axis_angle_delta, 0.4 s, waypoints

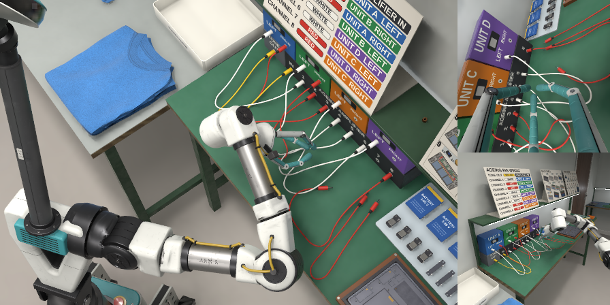R 520 -554 108, 35 -68 -65, -30 57 -76, 13, tips 0 -13 200, 11 6 199, -11 7 199. Base. Camera -341 -786 1829, 41 22 -89, 33 -94 -9

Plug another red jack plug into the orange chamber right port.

position: -7.4 0.7 -3.4; rotation: -0.02 0.00 -1.00 10.6; gripper: 1.4; thumb: 0.0 0.0 0.0; index: 0.0 0.0 0.0; middle: 0.0 0.0 0.0
base: 0.0 0.0 0.0
